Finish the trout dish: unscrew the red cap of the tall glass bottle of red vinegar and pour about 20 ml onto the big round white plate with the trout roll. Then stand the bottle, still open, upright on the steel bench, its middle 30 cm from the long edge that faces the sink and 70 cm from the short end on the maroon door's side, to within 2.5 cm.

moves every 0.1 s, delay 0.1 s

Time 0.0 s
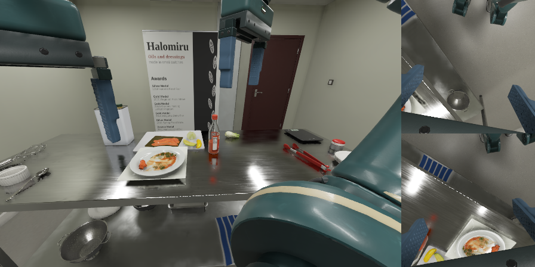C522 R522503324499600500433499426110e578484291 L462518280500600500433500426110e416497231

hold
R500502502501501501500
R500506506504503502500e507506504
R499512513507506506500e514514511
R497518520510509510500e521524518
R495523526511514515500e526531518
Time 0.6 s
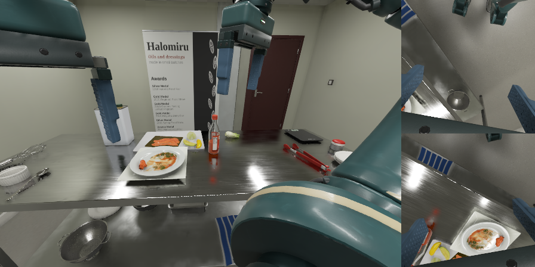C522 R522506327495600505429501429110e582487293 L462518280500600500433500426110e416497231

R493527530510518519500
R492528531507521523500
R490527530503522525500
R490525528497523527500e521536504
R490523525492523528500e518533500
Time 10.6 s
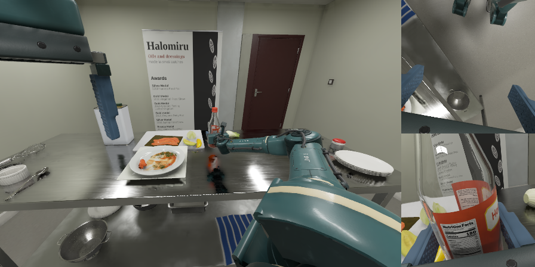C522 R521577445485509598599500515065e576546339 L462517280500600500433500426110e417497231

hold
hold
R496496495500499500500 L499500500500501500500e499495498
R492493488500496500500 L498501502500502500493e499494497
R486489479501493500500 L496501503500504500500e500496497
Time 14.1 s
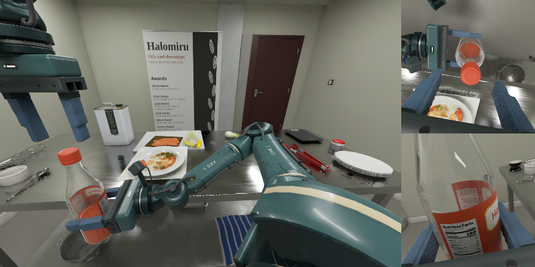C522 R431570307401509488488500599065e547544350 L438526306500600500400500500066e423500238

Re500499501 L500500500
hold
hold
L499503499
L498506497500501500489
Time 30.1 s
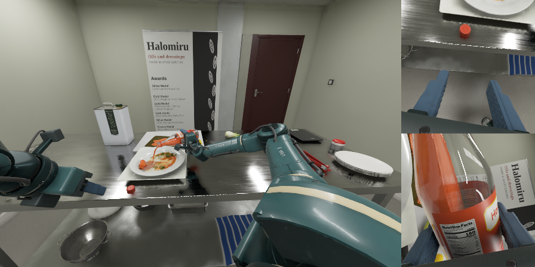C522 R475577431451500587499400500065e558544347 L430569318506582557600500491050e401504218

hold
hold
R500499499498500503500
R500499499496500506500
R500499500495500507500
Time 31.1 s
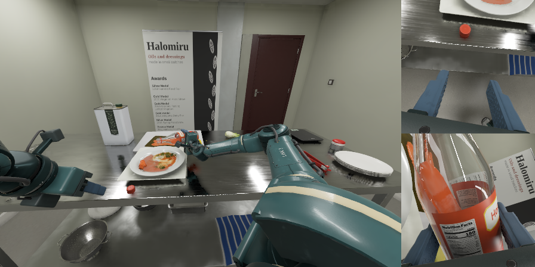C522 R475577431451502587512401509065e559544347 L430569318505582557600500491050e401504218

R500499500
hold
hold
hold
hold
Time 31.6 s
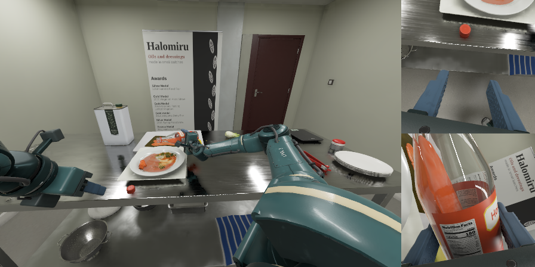C522 R475577431451502587514401510065e559545347 L430569318506582557600500491050e401504218

hold
hold
hold
hold
hold
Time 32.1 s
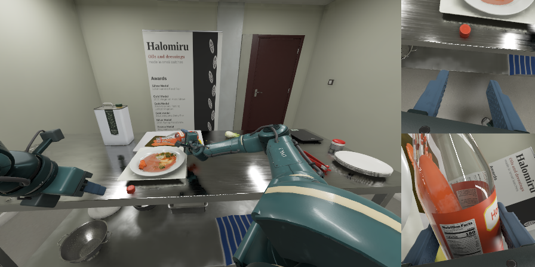C522 R475577431451502587514401510065e559545347 L430569318505582557600500491050e401504218

hold
hold
hold
hold
hold
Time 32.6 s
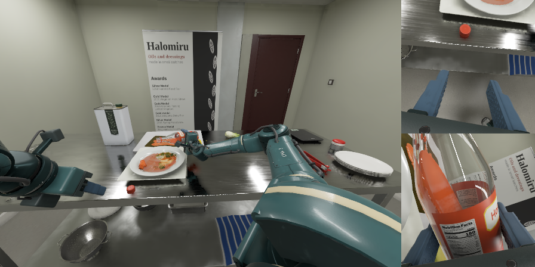C522 R475577431451502587514401510065e559545347 L430569318505582557600500491050e401504218

hold
R501497500499500502500
R501496500497500505500
R503494500495500508500
R504492499493500511500
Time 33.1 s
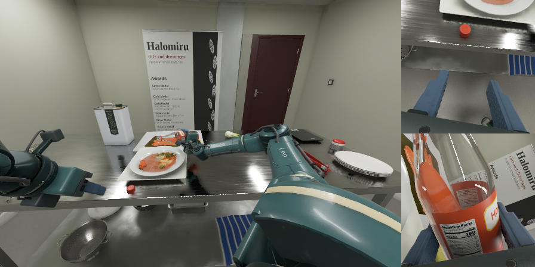C522 R476577431451502587519403513065e559545346 L430569318506582557600500491050e401504218

R505490500491500514500
R505489500490500515500
R505489500490500515500
R505490500490500515500
R507490500490501515500
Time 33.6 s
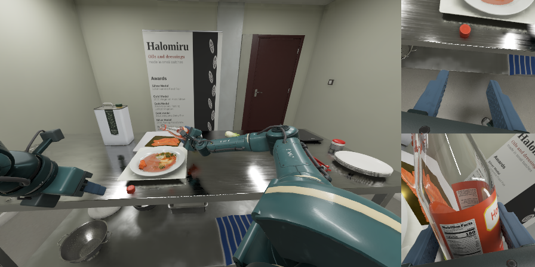C522 R478572431450505587544415530065e564545345 L430569318506582557600500490050e401504218

R509491500490501515500
R513492501491503516500
R516494501492504516500
R520496502493506515500
R523497502494507515500
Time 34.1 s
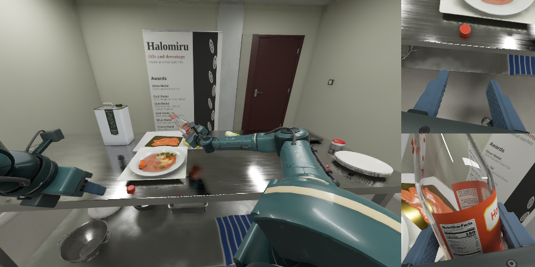C522 R485569432453505588568438540065e569545342 L430569318506582557600500491050e401504218

R525498502493507516500
R525498503493507516500
R524498502493508515500
R524498502493508515500
R524498502494507516500
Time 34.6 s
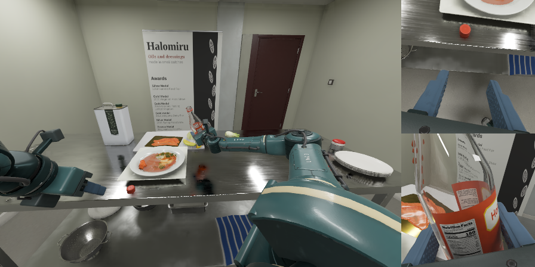C522 R497569433464505593586464536065e575546339 L430569318506582557600500491050e401504218

R525499502494507515500
R526499502494508514500
R529499503495508513500
R537500503496509510500
R543502503498511506500
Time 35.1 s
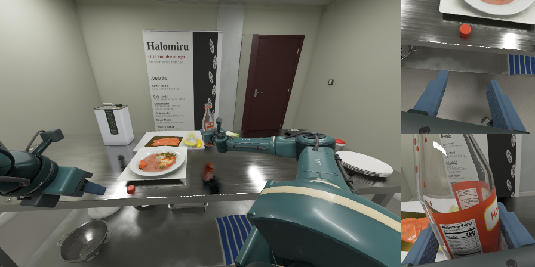C522 R513569434477508597597496523065e581547335 L430569318506582557600500491050e401504218

R550503503499512503500
R553503504500512500500
R555503504500512500500e514503486
R554504504500512500500e512505486
R551506503500511500500
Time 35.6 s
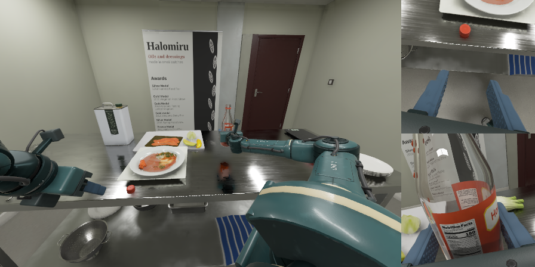C522 R541571436499509600600500501065e589547328 L430568318506582557600500490050e401504218

R547509503501509500500
R540514502501506499500
R533518502500504499500
R527519502
R521520501
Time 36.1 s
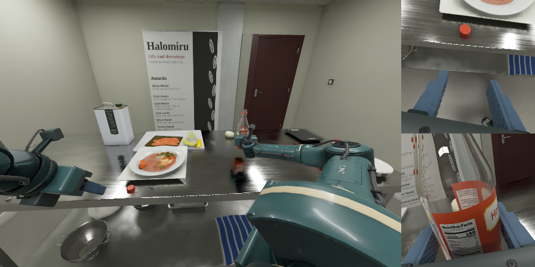C522 R564579438512508599599500488065e594548323 L430568318505582557600500491050e401504218

R514518500
R508514500
R503509500 L500500499
R500505499
hold
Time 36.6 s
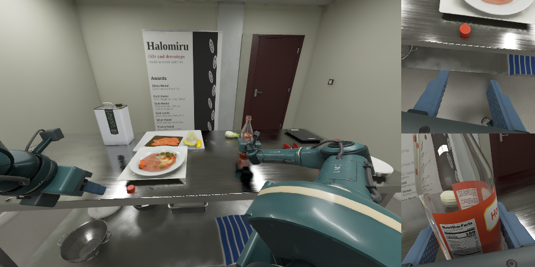C522 R569587438512508599599499488065e593548324 L430568318505582557600500491050e401504218

hold
hold
hold
R500500500500500500519
hold
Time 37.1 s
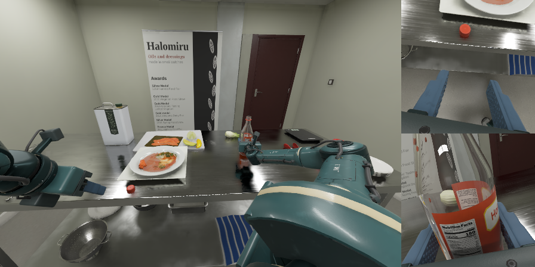C522 R569587438512508599599500488066e593548325 L430568318505582557600500491050e401504218

hold
hold
R500501499499500500505
R500500496
R500500493500500500513
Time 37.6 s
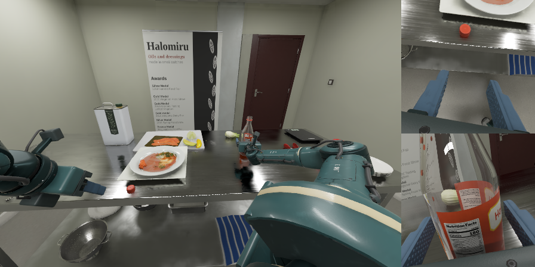C522 R569587438512509599599500488089e593548325 L430568318505582557600500491050e401504218

R499499486e508504489
R497497480
R497493473
R497491468
R497486466
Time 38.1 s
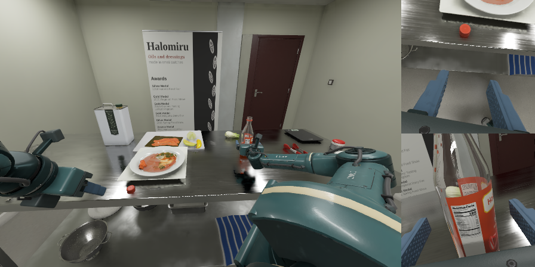C522 R568586427512509599599500488102e598549318 L430569318506582557600500491050e401504219

R496483467
R496481469
R497481473
R498485480
R499491488e505501488
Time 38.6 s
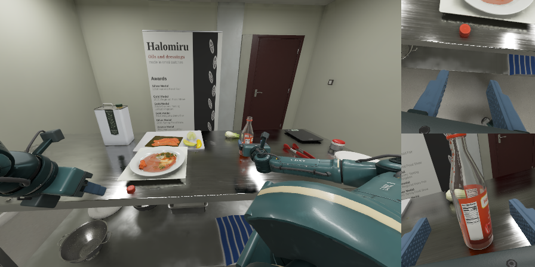C522 R566577410512509599599499488102e606547304 L430569318506582557600500490050e401504219

R499496495
hold
hold
hold
R500500500
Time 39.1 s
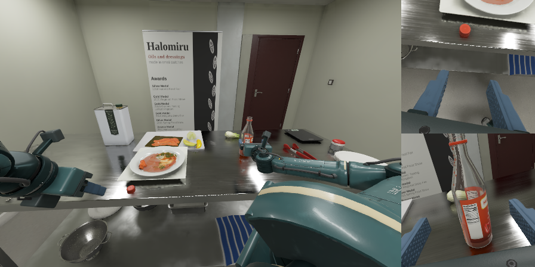C522 R566575408512509599599499488102e607548301 L430569318505582557600500491050e401504219

R500501500
hold
hold
hold
hold
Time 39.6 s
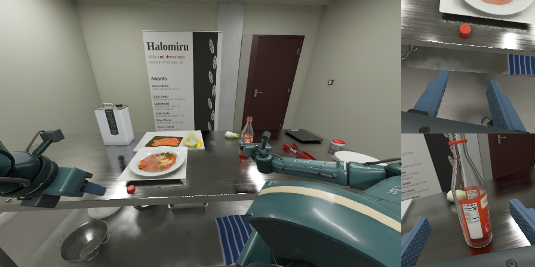C522 R566576408512509599599499488102e607548301 L430569318505582557600500491050e401504219

hold
hold
hold
hold
hold
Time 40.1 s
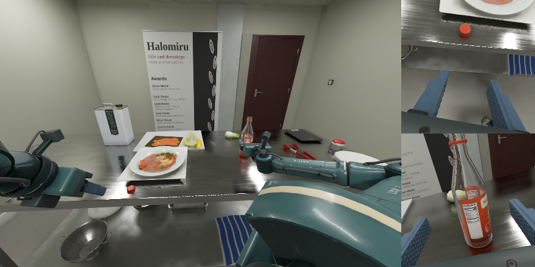C522 R566576408512509599599499488102e607548301 L430569318505582557600500491050e401504219

hold
hold
hold
hold
hold
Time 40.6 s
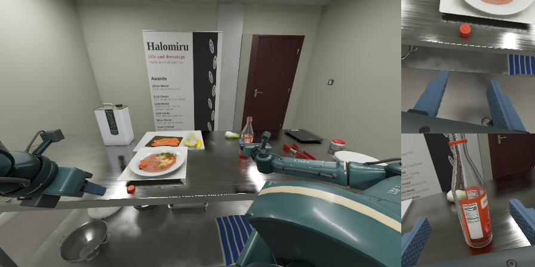C522 R566576408512509599599499488102e607548301 L430569318505582557600500491050e401504219

hold
hold
hold
hold
hold
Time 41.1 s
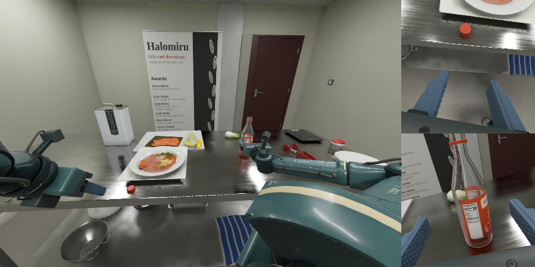C522 R566576408512509599599499488102e607548301 L430569318505582557600500491050e401504219

done
